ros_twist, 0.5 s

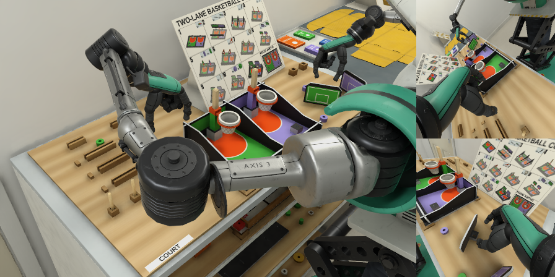R 424 -335 93, -21 40 -89, 89 45 0, 27, tips 15 17 124, 15 76 125, 7 44 74, -10 40 66, -21 39 60. L 466 270 194, -3 0 -100, 19 98 -1, 50, tips 15 -2 125, 15 -91 125, 6 -44 74, -10 -41 65, -22 -39 60. Base. Camera -109 700 707, 57 -54 -62, -69 -72 0

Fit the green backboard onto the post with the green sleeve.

right_twist: {linear: {x: 0.000, y: 0.000, z: 0.000}, angular: {x: 0.00, y: 0.00, z: 0.00}}
right_gripper: {position: 0.028}
right_thumb: {thumb_x: 0.000, thumb_y: 0.000, thumb_z: 0.000}
right_index: {index_x: 0.000, index_y: 0.000, index_z: 0.000}
right_middle: {middle_x: 0.000, middle_y: 0.000, middle_z: 0.000}
right_ring: {ring_x: 0.000, ring_y: 0.000, ring_z: 0.000}
right_little: {little_x: 0.000, little_y: 0.000, little_z: 0.000}
left_twist: {linear: {x: 0.012, y: 0.060, z: -0.015}, angular: {x: 0.01, y: 0.06, z: 0.12}}
left_gripper: {position: 0.050}
left_thumb: {thumb_x: 0.000, thumb_y: 0.000, thumb_z: 0.000}
left_index: {index_x: 0.000, index_y: 0.000, index_z: 0.000}
left_middle: {middle_x: 0.000, middle_y: 0.000, middle_z: 0.000}
left_ring: {ring_x: 0.000, ring_y: 0.000, ring_z: 0.000}
left_little: {little_x: 0.000, little_y: 0.000, little_z: 0.000}
cmd_vel: {linear: {x: 0.000, y: 0.000}, angular: {z: 0.000}}
